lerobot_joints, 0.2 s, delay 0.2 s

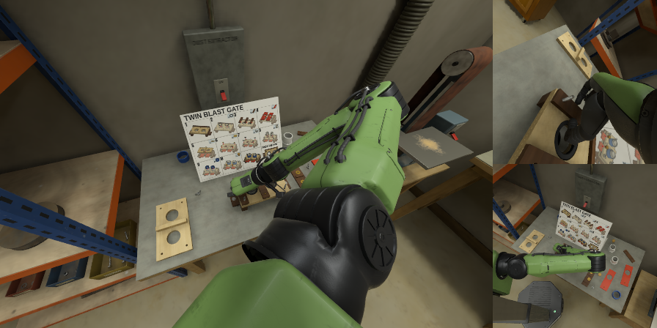R joints -53 92 128 -15 36, 336 -289 50, 28 -15 -95, 53 85 2, 21, tips 16 19 107, 18 65 109, 7 45 63, -10 43 56. Torso joints 766. Base. Head -49 52. Camera 100 -57 655, 41 -47 -78, -75 -66 0
{"j1.pos": -53.1, "j2.pos": 92.4, "j3.pos": 128.4, "j4.pos": -15.2, "j5.pos": 36.0, "grip.pos": 22, "thumb_x.pos": 15.9, "thumb_y.pos": 19.4, "thumb_z.pos": 106.7, "index_x.pos": 17.9, "index_y.pos": 65.2, "index_z.pos": 108.7, "middle_x.pos": 6.6, "middle_y.pos": 45.0, "middle_z.pos": 62.7, "ring_x.pos": -10.0, "ring_y.pos": 43.2, "ring_z.pos": 55.9, "t1.pos": 765.9, "forward.pos": 0.0, "left.pos": 0.0, "turn_left.pos": 0.0, "pan.pos": -48.7, "tilt.pos": 51.6}

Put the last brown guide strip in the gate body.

{"j1.pos": -53.1, "j2.pos": 92.4, "j3.pos": 128.4, "j4.pos": -15.2, "j5.pos": 36.0, "grip.pos": 29, "thumb_x.pos": 15.8, "thumb_y.pos": 16.8, "thumb_z.pos": 106.3, "index_x.pos": 15.9, "index_y.pos": 77.2, "index_z.pos": 107.7, "middle_x.pos": 6.6, "middle_y.pos": 43.2, "middle_z.pos": 71.7, "ring_x.pos": -10.0, "ring_y.pos": 39.9, "ring_z.pos": 64.4, "t1.pos": 765.9, "forward.pos": 0.0, "left.pos": 0.0, "turn_left.pos": 0.0, "pan.pos": -48.6, "tilt.pos": 51.6}
